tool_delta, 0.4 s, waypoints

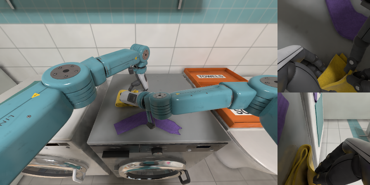R -50 329 348, -8 65 76, -96 -25 12, 0, tips 15 37 126, 21 51 126, 5 50 125. L -27 347 401, -59 81 3, -81 -59 4, 38, tips 15 -20 125, 21 -72 125, 4 -73 126. Base. Head 0 40. Camera 396, 0 65 76, 100 0 0

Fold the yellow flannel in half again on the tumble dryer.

R500500500t504540480i498477488m500490494 L497489489505500500498t500499500i500500500m500500500 B500500500 E501500
